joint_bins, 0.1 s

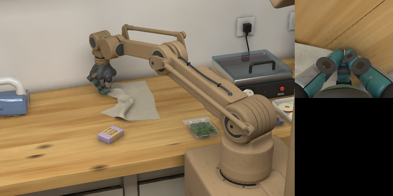R joints 68 77 99 0 89 2, 330 -733 20, 0 -2 -100, 34 -94 2, 2, tips 0 -10 120, 10 6 120, -11 6 121. Torso joints 52. Camera 590 1119 885, -21 -87 -44, -97 25 -4

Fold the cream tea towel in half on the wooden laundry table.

128 125 126 128 128 128 21 128 128 128 128 128 128 128 128 128 128
